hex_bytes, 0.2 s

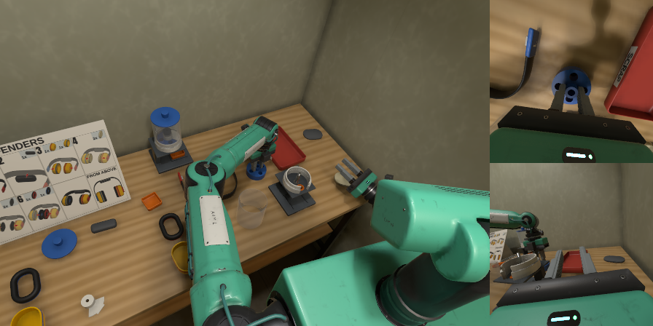R 451 853 725, -68 -18 71, 72 0 70, 33. L 148 954 771, 0 100 -1, 84 0 54, 24. Base. Camera 995, 8 77 63, 99 -10 0

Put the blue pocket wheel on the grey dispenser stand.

800800800800800800B337FC7F978E800800800D8D800800800
